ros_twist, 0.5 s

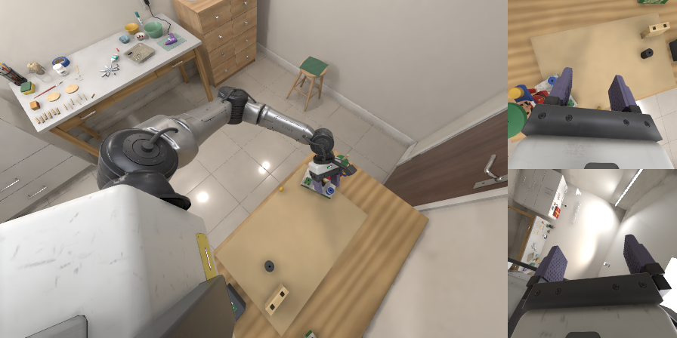R -157 -241 1080, -85 49 -20, -41 -35 84, 94. L 502 133 304, 0 -71 -71, -100 0 0, 61. Base. Head 69 67. Camera 181 54 906, 14 36 -92, 93 -36 0

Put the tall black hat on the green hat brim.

right_twist: {linear: {x: 0.000, y: 0.000, z: 0.000}, angular: {x: 0.00, y: 0.00, z: 0.00}}
right_gripper: {position: 0.094}
left_twist: {linear: {x: -0.169, y: -0.118, z: -0.113}, angular: {x: 0.01, y: 0.00, z: -0.03}}
left_gripper: {position: 0.061}
cmd_vel: {linear: {x: 0.000, y: 0.000}, angular: {z: 0.000}}
head: {pan: 0.00, tilt: 0.00}
